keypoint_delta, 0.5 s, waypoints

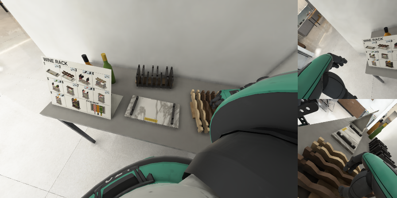R 421 522 343, -13 99 0, -99 -13 7, 39, tips 15 19 124, 23 71 126, 6 74 125, -10 40 66, -21 39 60. L -525 86 172, 0 100 0, 45 0 -89, 96, tips 15 12 123, 21 -106 124, 4 -106 125, -13 -107 122, -28 -104 102. Base. Head -27 50. Camera 603, 2 80 60, 100 -3 0

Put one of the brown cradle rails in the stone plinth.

R503501503483498504521504501t500511499i500491500m501488500r500500499l500500500 L500500500499499499499500499 B500500501 E501500
